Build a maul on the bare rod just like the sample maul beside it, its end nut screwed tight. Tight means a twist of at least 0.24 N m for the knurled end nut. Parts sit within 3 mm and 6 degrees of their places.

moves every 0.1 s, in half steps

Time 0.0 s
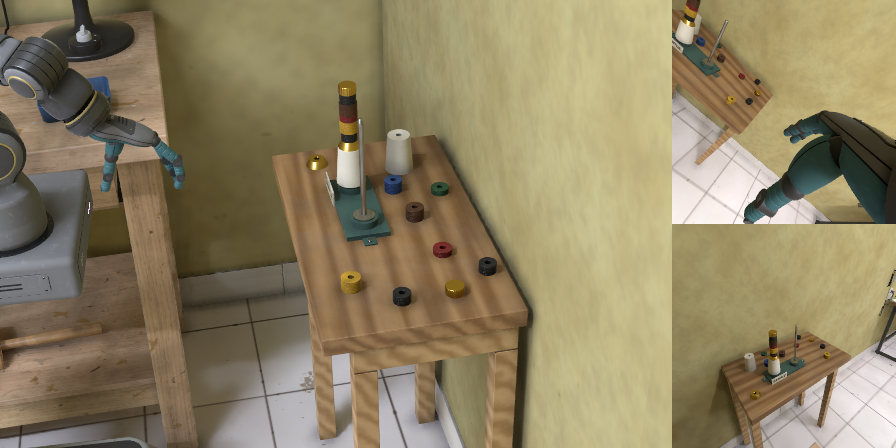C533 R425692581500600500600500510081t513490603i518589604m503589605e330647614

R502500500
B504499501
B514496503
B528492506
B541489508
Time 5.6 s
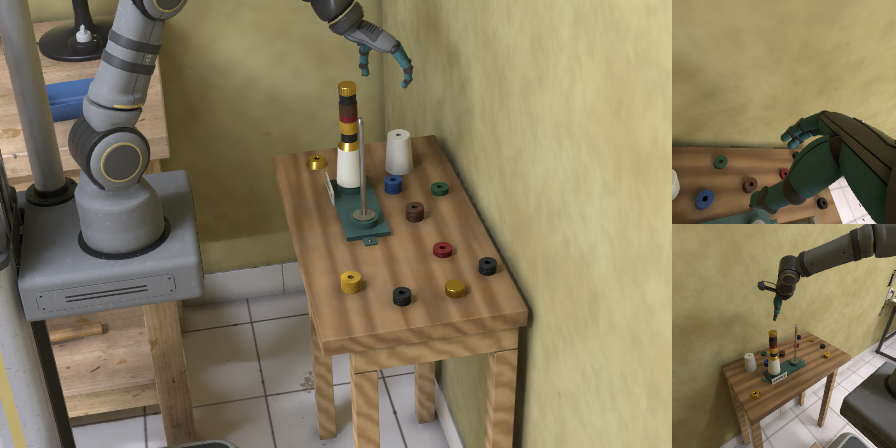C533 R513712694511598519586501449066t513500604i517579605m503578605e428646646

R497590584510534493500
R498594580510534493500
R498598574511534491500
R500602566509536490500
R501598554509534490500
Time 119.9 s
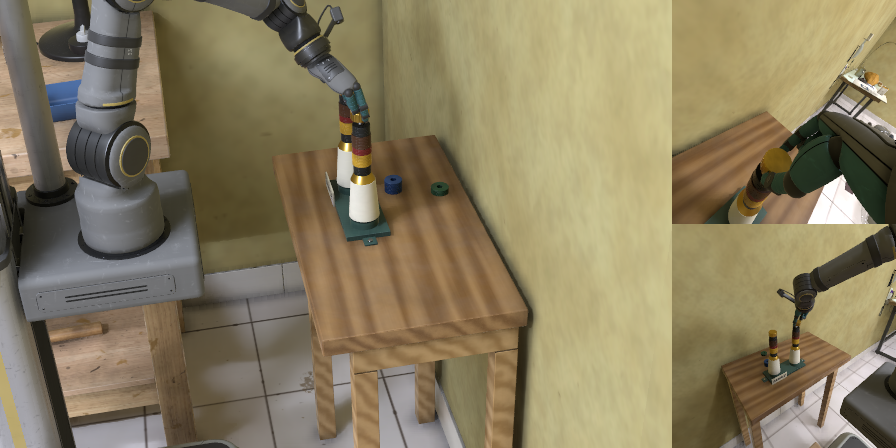C533 R501718673533593517543501410016t513519605i512558605m506538553e416642644

R500510498
hold
R502508498
hold
hold
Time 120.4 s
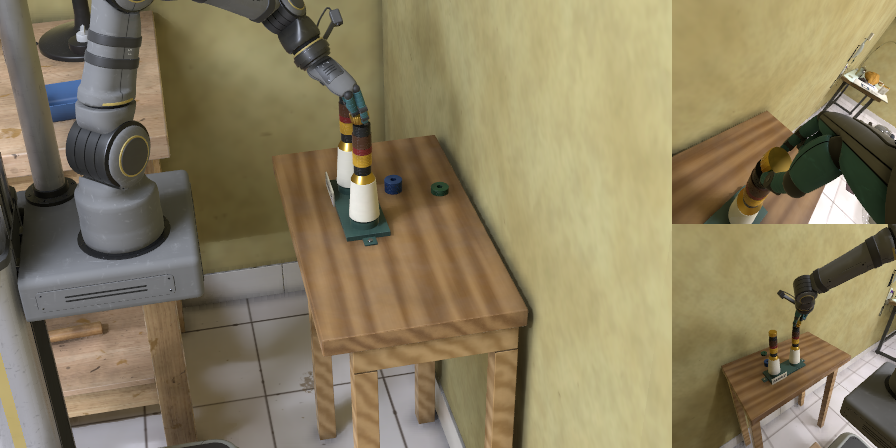C533 R500719673534593517544501410016t514519605i512557605m506538553e416642644

hold
R502492498
R502482500
R502482500
hold
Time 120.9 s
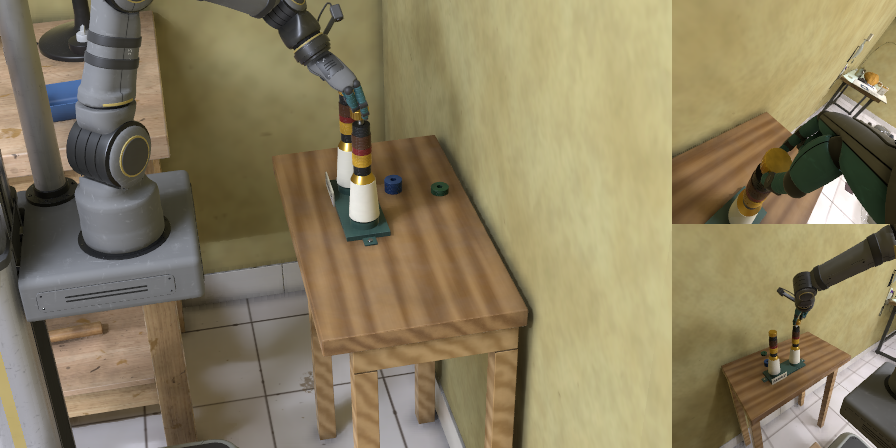C533 R501717673533593517543501410016t513519605i512557605m506538553e416642644

hold
hold
R502500498492500506500
R502504498483500509500
R502506500
R502506500494500504500
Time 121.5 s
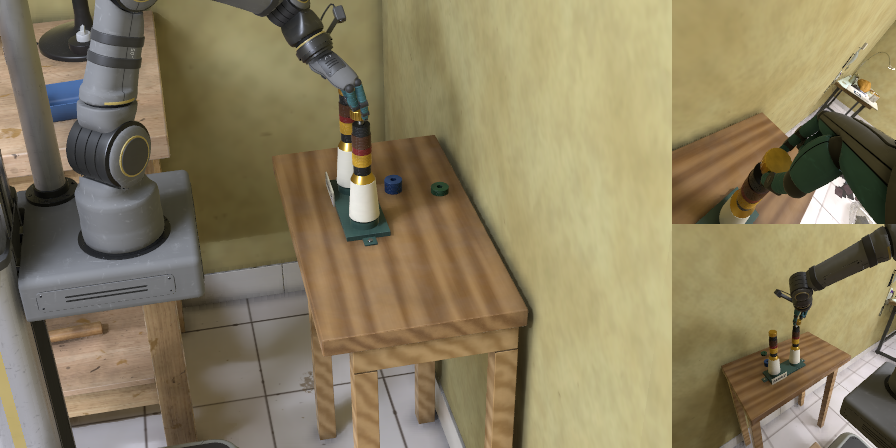C533 R501717673530595510543496410016t513519605i512557605m506538553e417642646

R500506500
R500506498
R500508498
R500508498
hold
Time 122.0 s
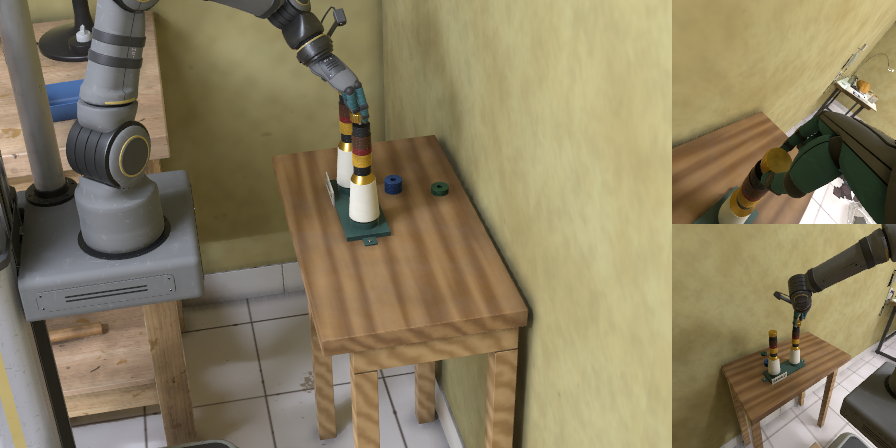C533 R500718673529595510543496410016t513519605i512557605m506538553e418643647

hold
R502506500
hold
hold
R502498498
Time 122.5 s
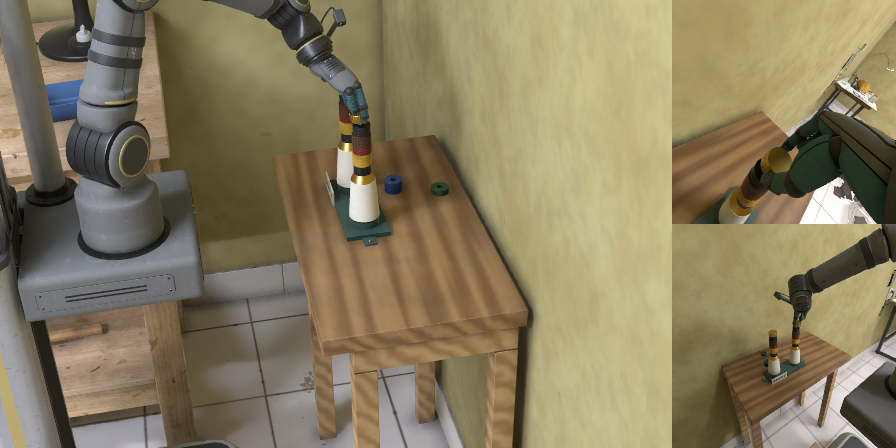C533 R500719673530595510544496410016t513519605i512558605m506538553e418643647

R502492498
R504492500t499515496
hold
R502502498
R502508498
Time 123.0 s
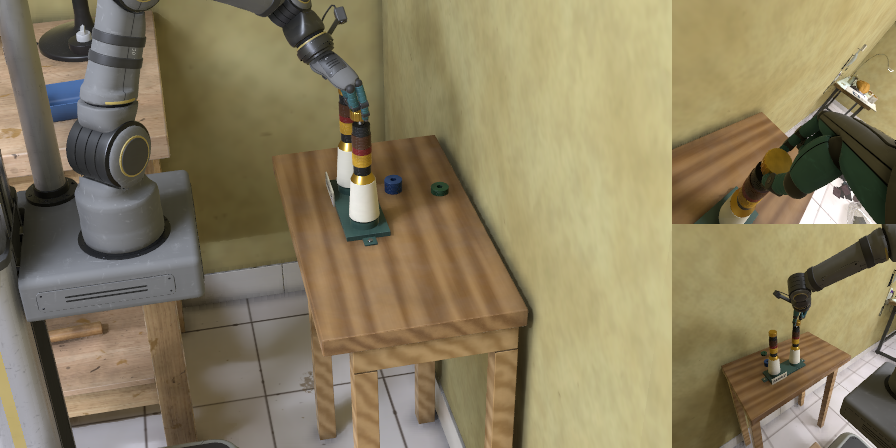C533 R501718673529595510544496410016t512519604i512557605m506538553e418643647

R502512498
R500512498
hold
hold
hold
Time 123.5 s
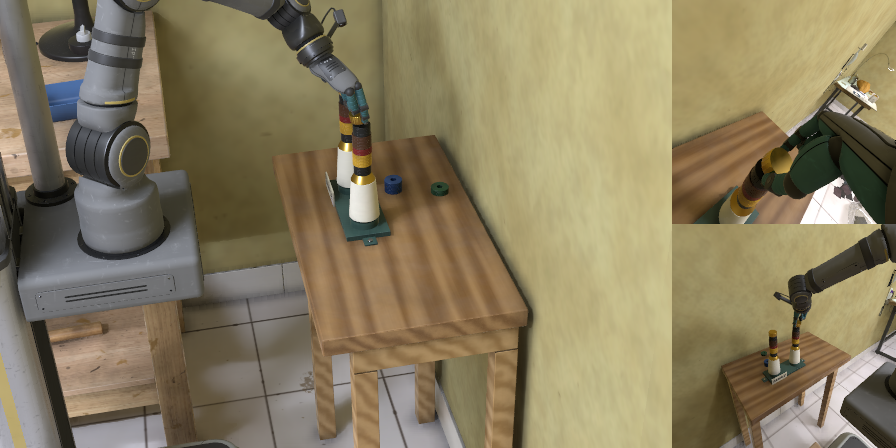C533 R501719673530595510543496410016t512519604i512557605m506538553e418643647

R504494498
R504482500
R504482500
hold
R500496498t502515496
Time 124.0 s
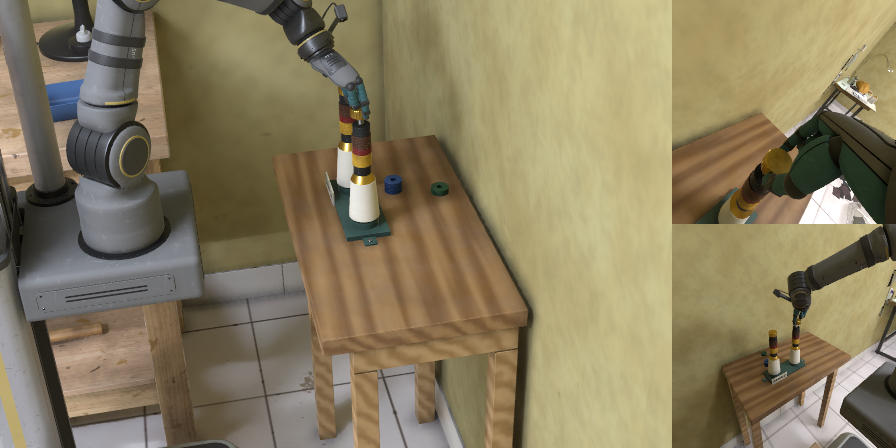C533 R501717673529595510543496410016t511519604i512557605m506538553e418643646

hold
hold
Rt503516496
hold
R502502500498500506500
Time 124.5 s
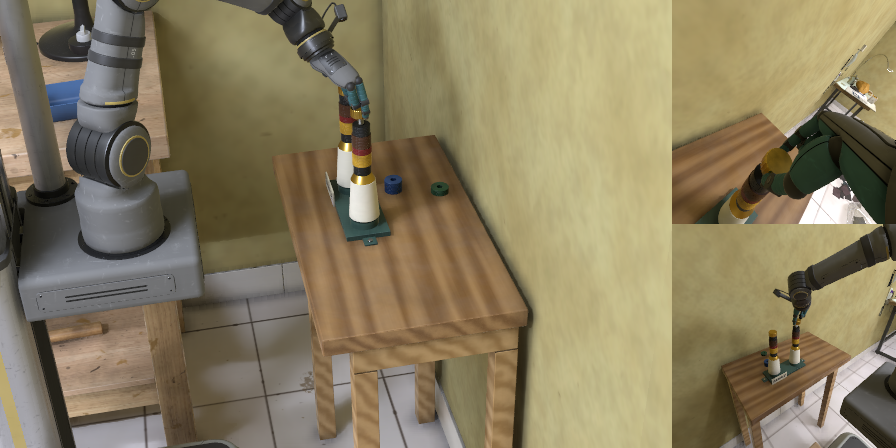C533 R501716673529595510543496410016t513519604i512557605m506538553e418643646

R504506500495500510500
R504510500
R502514500
R500512500
R500510498
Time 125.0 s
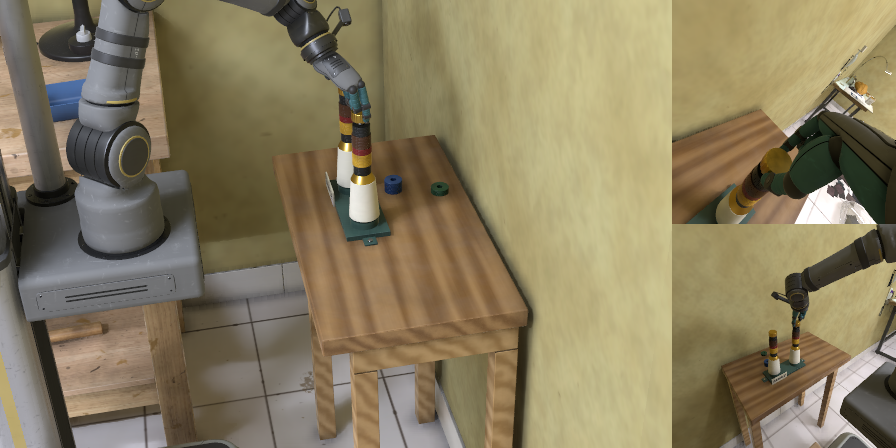C533 R501719674525596508544496410016t513519604i512557605m506538553e419644648

R500506498
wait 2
Rt500508499i501493499
R502504498t499500500i500499500
Rt500499500i500501500
Rt500498500i500501500
Rt500498500i500502500
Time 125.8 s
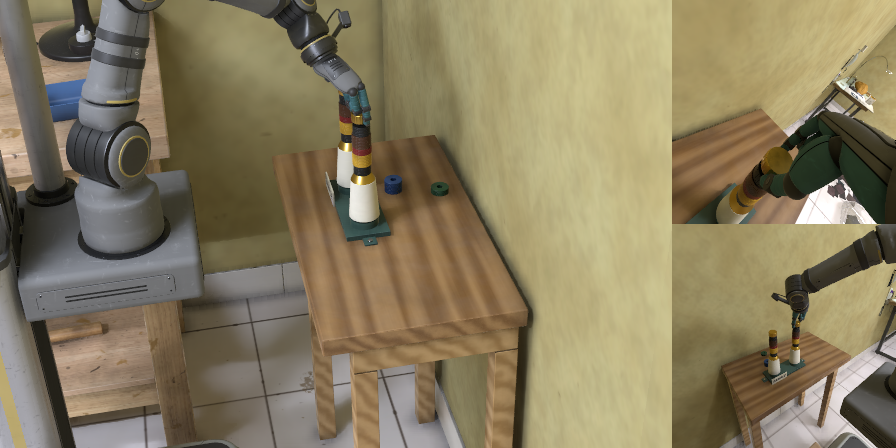C533 R501720673525596508544496410019t513517605i512559605m506538553e420644649

Rt500498500i500503500
Rt500492500i500509500m500499503
Rt500491500i500512500m500499506
Rm500498506
Rm499500505
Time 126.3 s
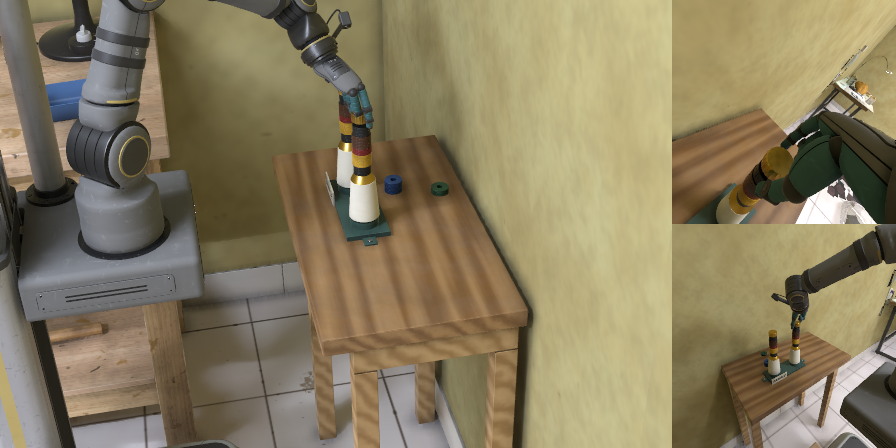C533 R501720673525596508544496410032t513508605i512570605m506536558e420644649

Rm499500504
hold
hold
hold
R500498498
R500494498
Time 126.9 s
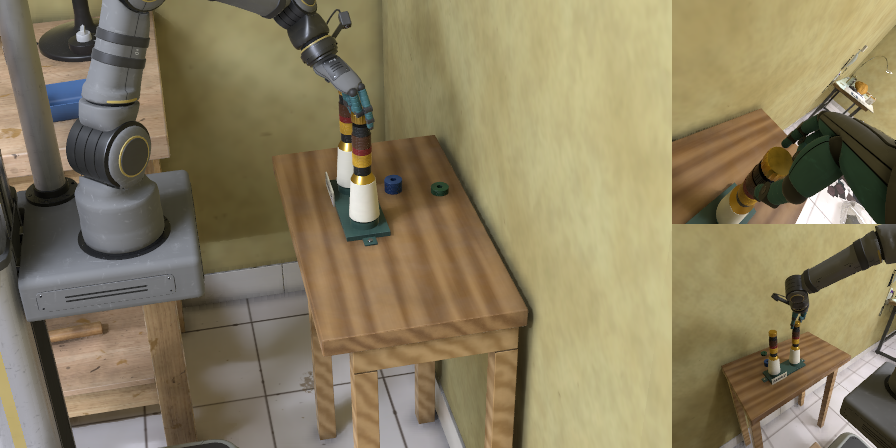C533 R501720673525596508544496410035t513507605i512572605m505536562e420644649

R502486498498500508500
R506472498495500522500
R510462499490502534500
R510458501488502539500
R506466500490500534500
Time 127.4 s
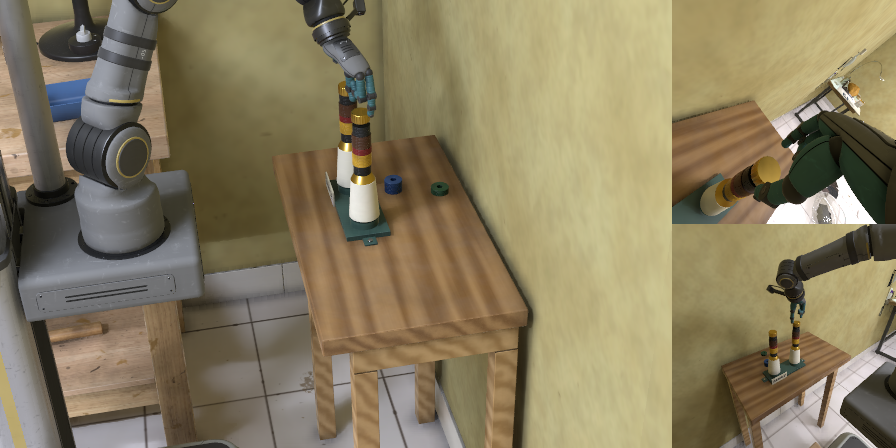C533 R502713673505600501543499410035t513507605i512572605m505536562e423646651

R504480500
hold
R500498498
R500498498500500500500
hold
R502500498
R502502498e502494502
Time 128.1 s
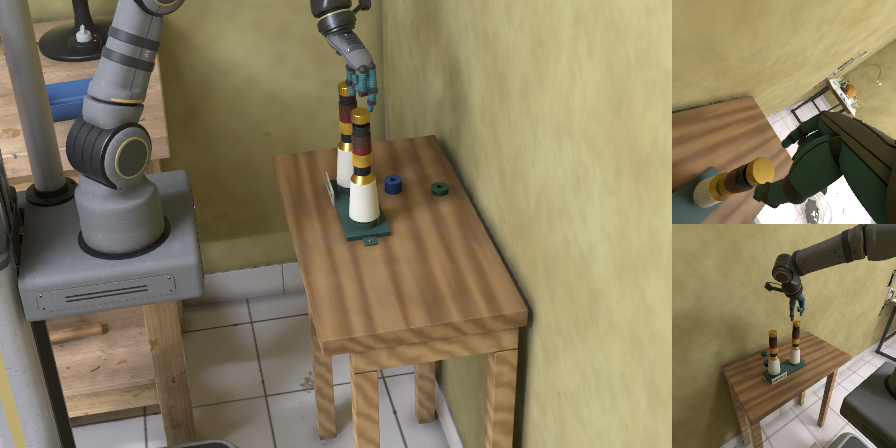C533 R502711673500600500544500410035t513507605i512572605m505536562e425647652

Re504486504
Re504476506
Re506468508
Re508464508
Re508462508
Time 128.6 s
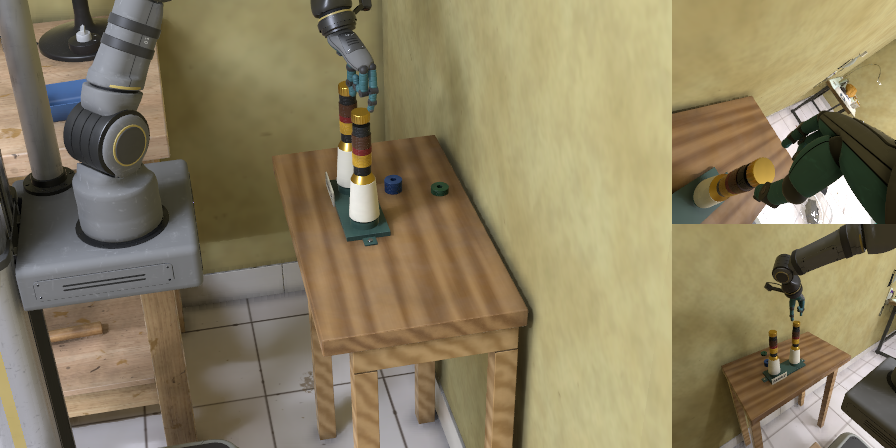C533 R502711673500600500544500410035t513507605i512572605m505536562e426641654

Re508464508
Re508468508
R500500498e508472508
R500498498e506478506
Re502486504
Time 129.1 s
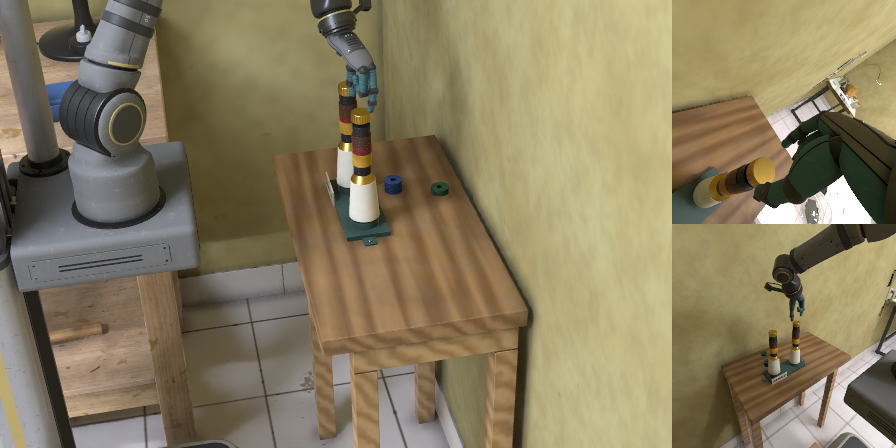C533 R502711673500600500544500410035t513507605i512572605m505536562e428634655

hold
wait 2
R500500498
R498500500500496502500
R498500500500470502500
R498500500500438500500
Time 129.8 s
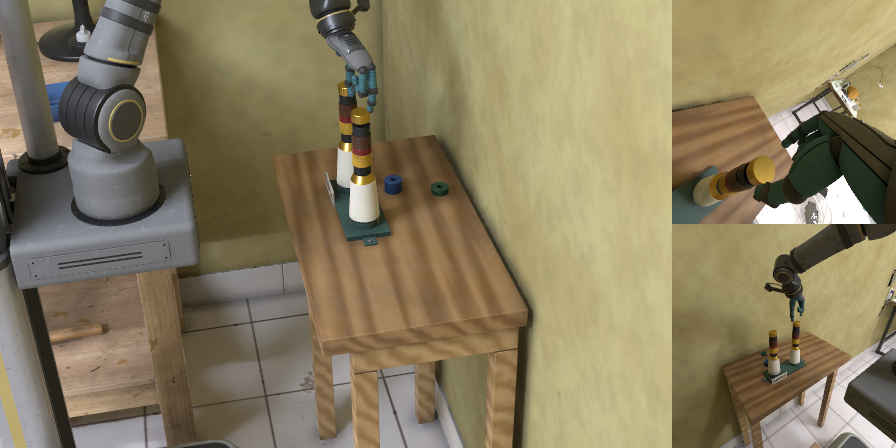C533 R501711674499600500549500413035t513507605i512572605m505536562e427633655

R500498498502406500500
R500500498502388500500
R500500498502378500500
R500500498502380500500
R500498498502396500500
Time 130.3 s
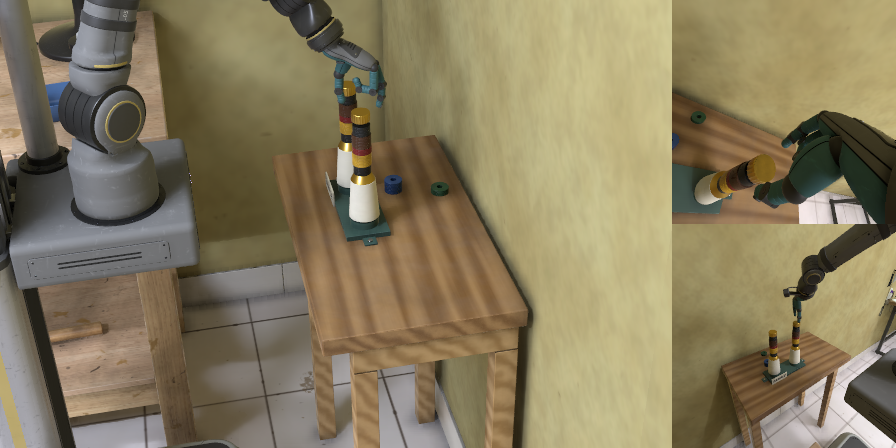C533 R502712674499600500598501479035t513507605i512572605m505536562e418626641

R500498498502418500500
R502498498502432498500
R502498498500436498500
R504498496500436498500
R504498496500438500500e517502475
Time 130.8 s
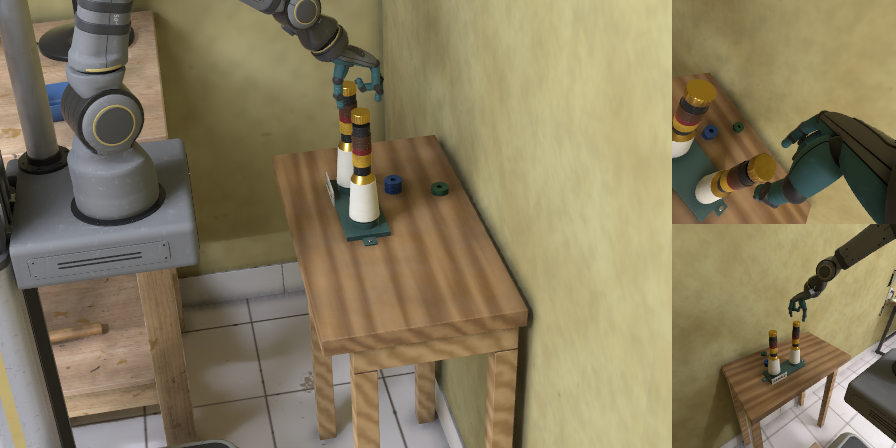C533 R502712674499600499593501537035t513507605i512572605m505536562e417624635

R504498498502438500500
R502498500502432500500
R500498500502410500500e550512465
R502498500502390500500
R504496498502378500500
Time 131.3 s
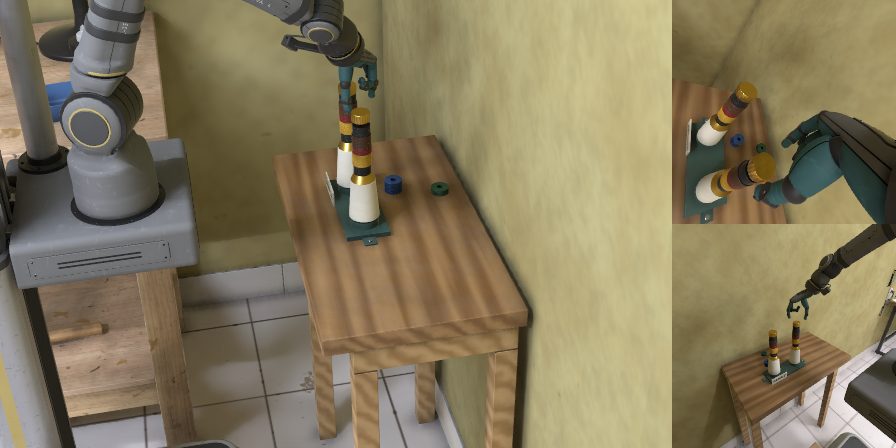C533 R502712675500600499554501584035t513507605i512572605m505536562e426627628

R502498500502374500500
R500500500502374500500
R500502498500374502500
R500502496500376502500
R500502496500376502500
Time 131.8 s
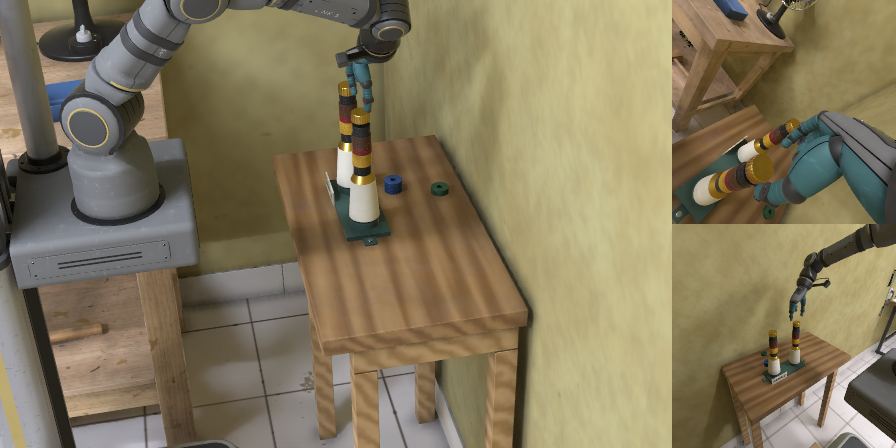C533 R502711676500600500458500591035t513507605i512572605m505536562e447639624

R500502496500376500500
R500502498498374500500
R500502500498376500500
R498502500496386500500
R498502500496424500500
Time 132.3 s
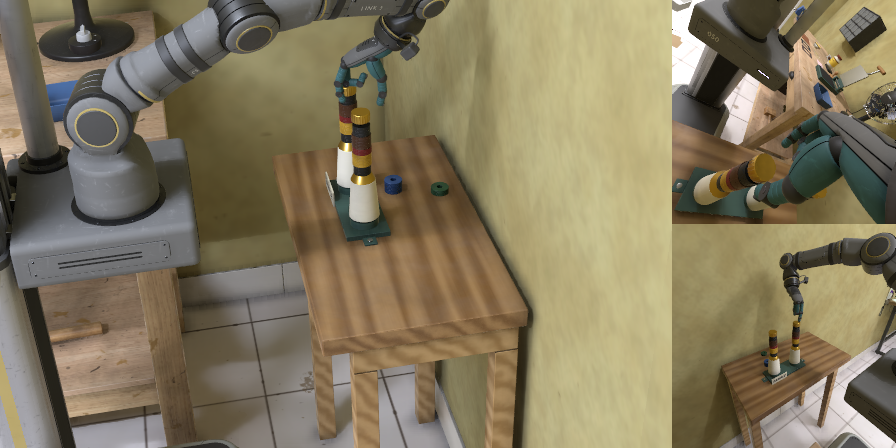C533 R501711675500600502401500517035t513507605i512572605m505536562e460656635

R498500500496464500500
hold
hold
hold
Rt500499500i501501500m500500501
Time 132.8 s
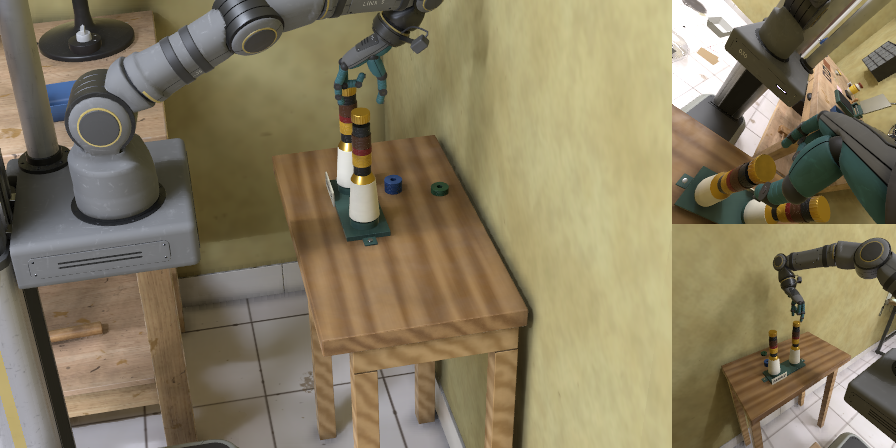C533 R501711675500600500400500501035t513507605i512572605m505536562e461658639

Rt500495501i502506501m500502512
Rt500489500i505512500m499512530
Rt500486499i505512500m500537540
Rt500488498i506511498m500546531
Rm501542515
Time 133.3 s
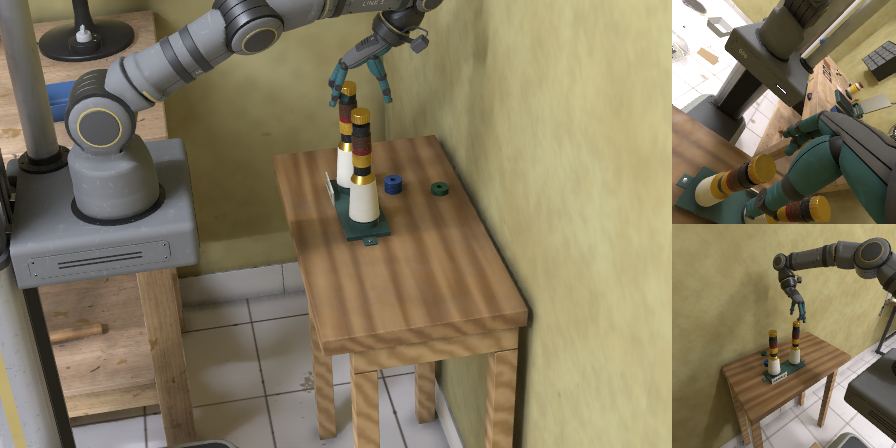C533 R501711675500600500400500501070t513493604i518586605m504565603e461658639

Rm501524502
Rm501511500
Rt500499500
hold
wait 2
R500508498t500505502i500496500m500495500
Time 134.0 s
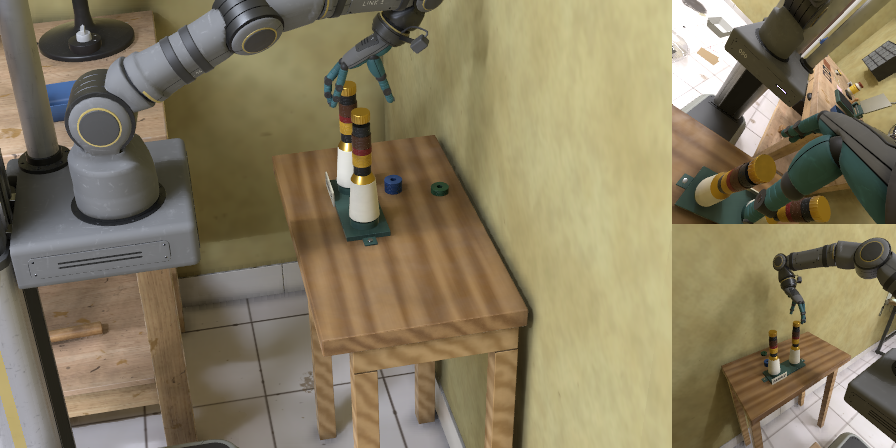C533 R501711675500600500400500501081t513489603i520586605m505589606e461658639

R500516498t500511501i500491500m500489500
R500524498t500511501i500491500m500489500
R500526498t500512500m500489499
R500526500t500511500i500494499m500489500
R500522500t500511500i500492499m500489500
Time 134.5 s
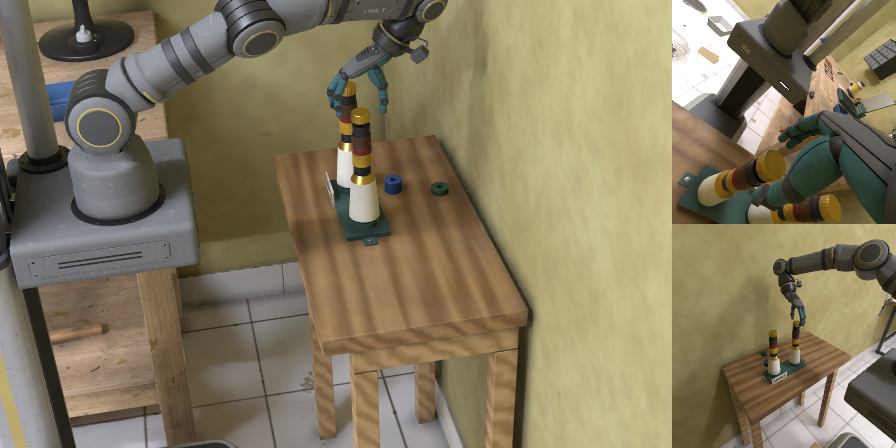C533 R501717675500600500400500501058t513504605i520574606m505575605e461659638

R500514500t500503500i500501500m500499500
R500506498t500508500i500498500m500497500
Rt500503500i500496500m500497500
Rt500504500i500496500
Rt499500500i500500499m500498500
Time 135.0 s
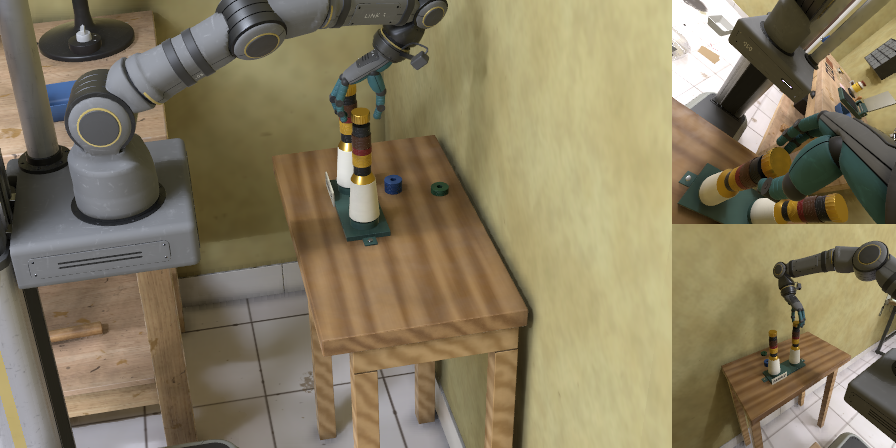C533 R501719675500600500400500501043t513513605i520569606m505568605e462659638

Rt500500499i500499500m500499500
Rt500499500i500498500
Rt500502500m500497500
R500500500500502500500t500504500i500493500m500495500
R500500500500504500500t500505500i500490500m500495500
R498500500500506500500t500504500i500495500m500495500
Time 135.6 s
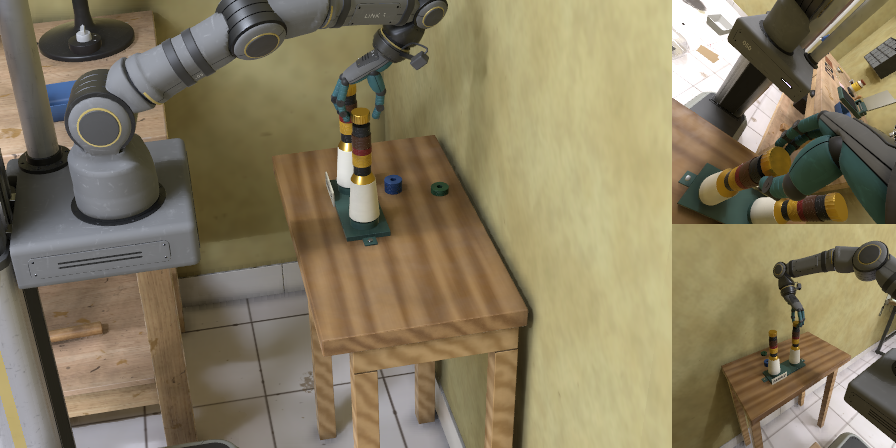C533 R501719675500600500400500502034t513516604i520562606m505563605e462659638

R498500498500510500500t500504500i500495500m500495500
R500500498500522500500t500504500m500495500
R500500498502538500500t500501500
R500500498502568500500t501508499i500496499m500496499
R500500498500596500500t502517496i499492498m500493497
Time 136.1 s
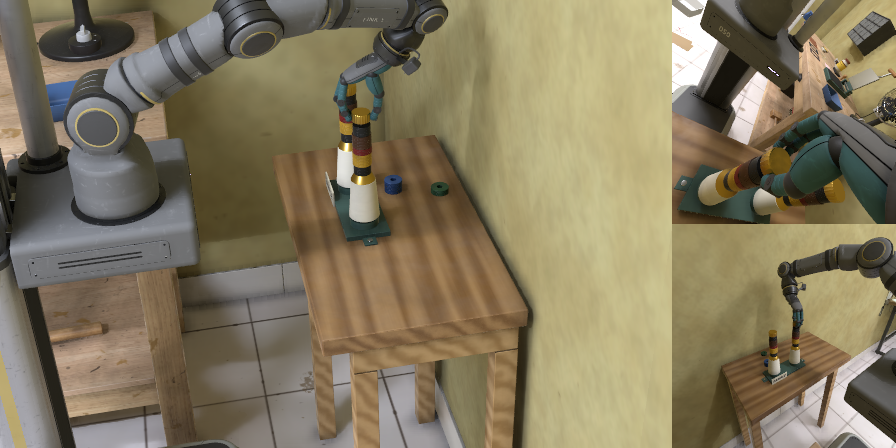C533 R501719676500600500403500526028t512518605i520558606m505558606e461656634

R500500498500614500500t503524493i499489497m500490496
R500498498500620500500t503521494i499491498
R500498498500622500500i499490497m499488496
R500498498500622500500t503518495m499489497
R500498498502622500500t502517496i498492498m499490497
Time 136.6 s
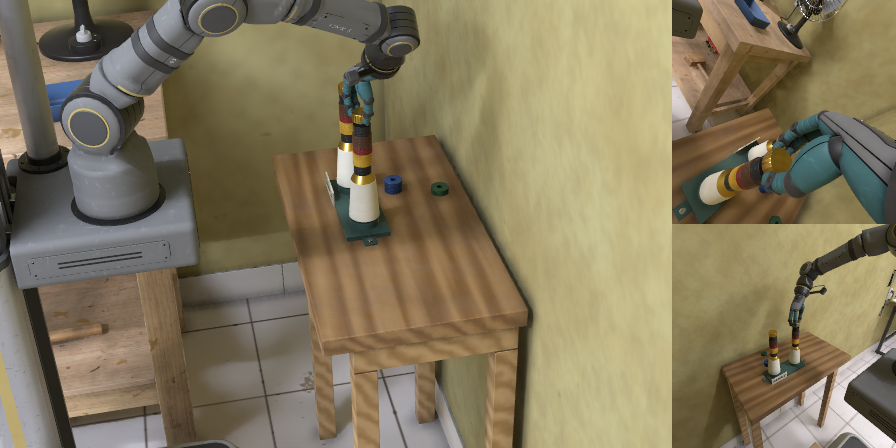C533 R502719676500600499463501593025t513520604i521556605m505558605e449641623

R500498500502622500500t502515496i498493498m500492497
R500498498500622500500t502513497i499494499m500493498
R500498498500620500500t502511498i499495499m500494498
R500498498500614500500t502510498i500496499
R500500496498608500500t501509498m500495498
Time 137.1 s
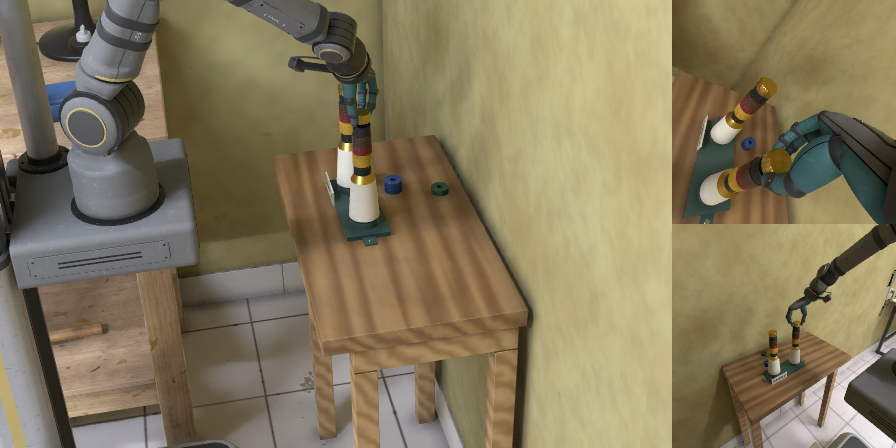C533 R502719675499600500554501584026t513519605i520556605m506558606e430628627

R500500498498592498500t501508498i499497499
R500498500500574498500
R502498502500560498500t502511498i499496499
R502498500500556500500t502515497i499494499m499493498
R502500500500556500500t502518495i499492498m499491497
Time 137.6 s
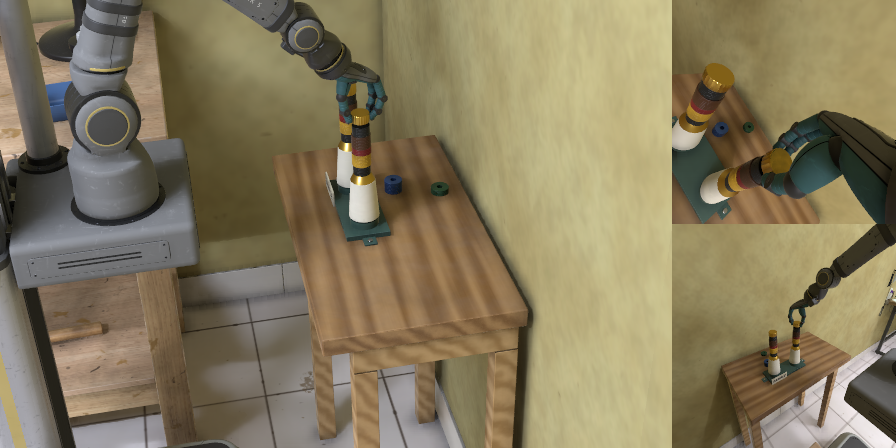C533 R502719674499600500592501538025t513519604i520557605m506558605e421625637

R500500500498562500500
R502500498498568500500t502515496i499493498
R504498498498572498500m500492497
R504498496498586498500
R504498496496602498500t502514497
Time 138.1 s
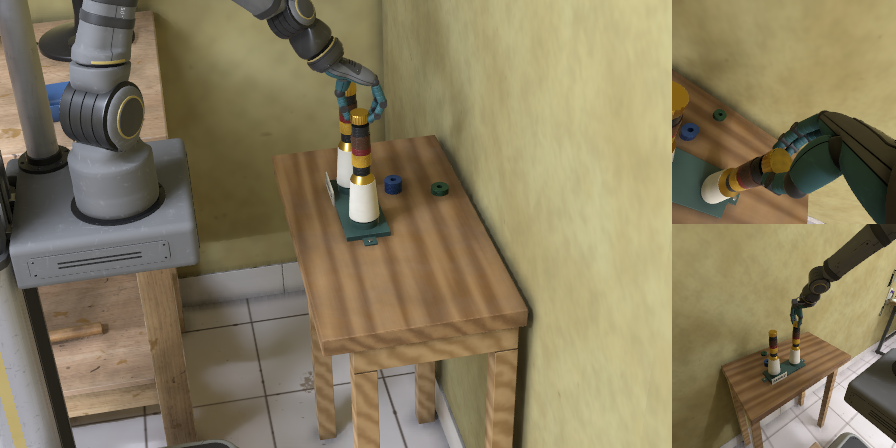C533 R502719674499600501599501485025t513520604i520556605m505558605e417627647

R502498498496616500500
R500498498498620500500
R500498500498622500500i499494499
R498498500498622500500
R498500500498622502500
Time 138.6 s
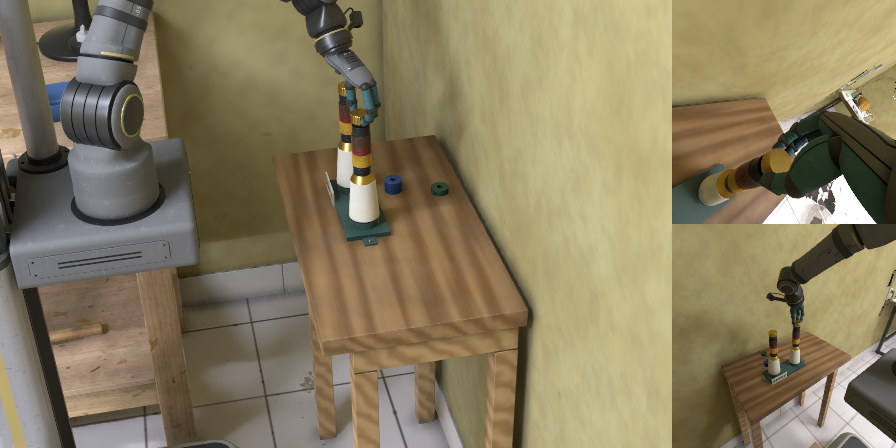C533 R501719674500600500546500411025t513519604i520556606m505558605e423637665

R498498498500620502500t501513497m500493498
R500498498500620502500t501512497i499495498m500494498
R500498500500620502500t501511498i499495499
R500500500500620502500t502510498
R498500498502618502500
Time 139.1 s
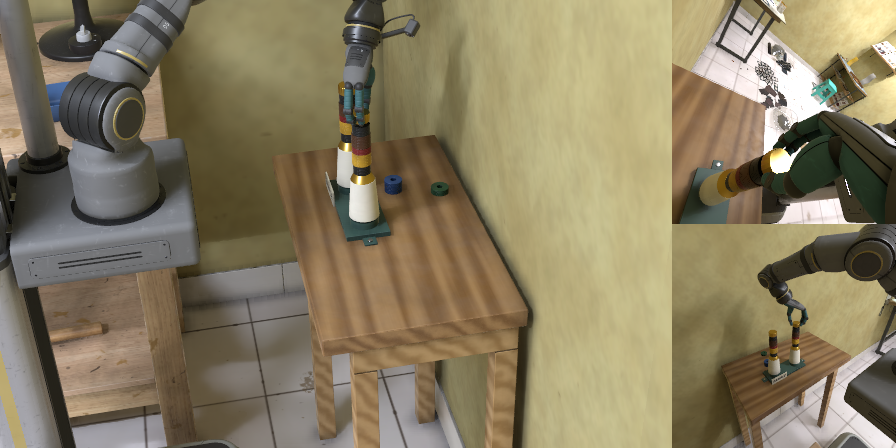C533 R501719675501600500454500411026t513519605i520557606m506558605e440654672

R498500496502586502500
R500498498502546502500t501510498i500496499
Rt501508499m500495499
Rt501506499i500497499m500496499
hold
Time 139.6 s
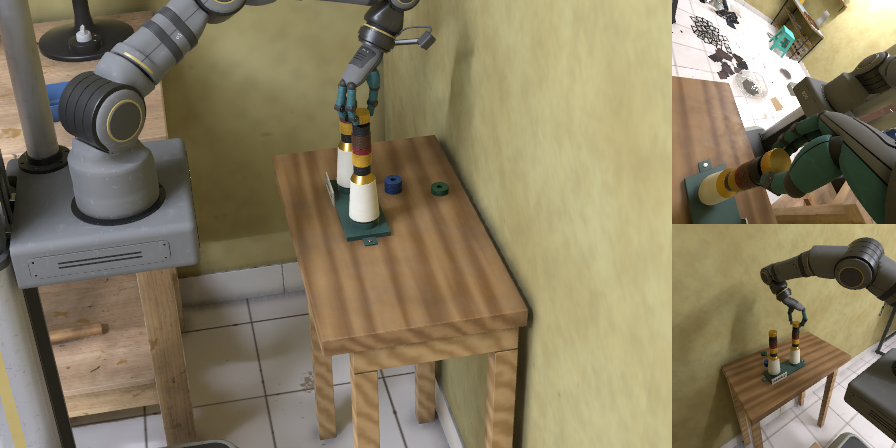C533 R500719675500600500424500435026t513519605i520557605m506558606e447659669

Rt501506499i499498499m500497499
R500498498500496500500t500502500i500499500m500499500
R500498498500492500500t500499500i500500501m500501500
R500498498500480500500t500499500i500501500m500501500
R500500498500466500500t500498500i500502500m500502500
R500500498500436500500t500498500i500502500m500502500
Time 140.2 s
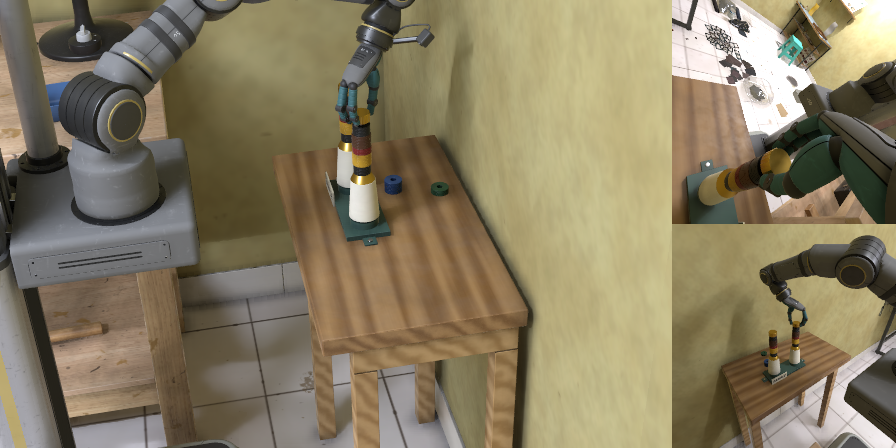C533 R500719675500600500432500427030t513517605i520558606m506560606e445658670

R500498500500406500500t500496500i500505500m500505500
R498498500500384500500t500495500i500508500m500506500
R498498498500374500500m500505499
R500498498500372500500t500498499i500504499
R500498500500372500500
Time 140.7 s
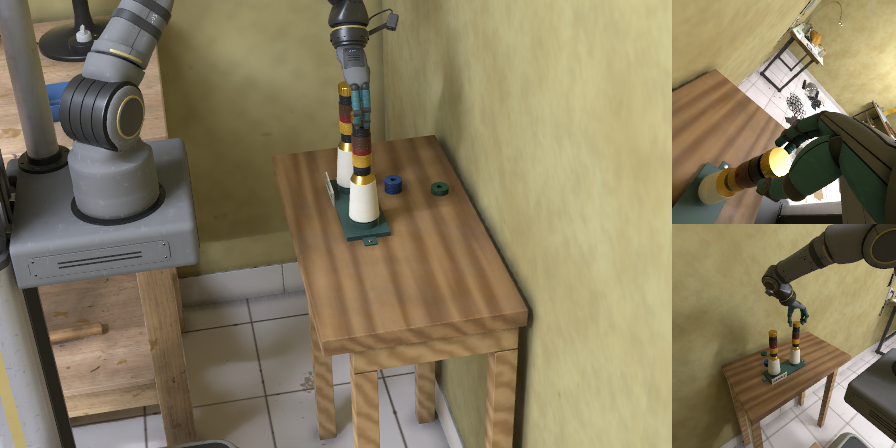C533 R501719674500600501511501401042t513512605i521567606m506566605e429644670

R500500500500372500500
R500500500500372500500
R500500498500372500500
R498500498500374500500
R498500498502384500500
